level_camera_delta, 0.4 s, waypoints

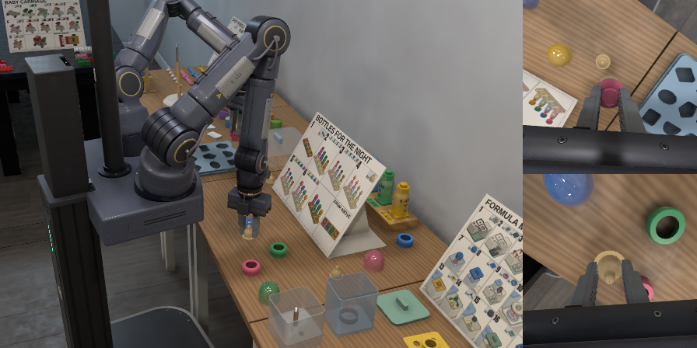R -11 883 1319, -1 100 0, 92 0 -40, 27. L -61 731 1666, -10 99 -11, -75 0 67, 20. Base. Camera 954, 1 47 88, 100 -3 0

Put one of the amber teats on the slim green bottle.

R499499501500500500495 L498500501500500500494 B521472500
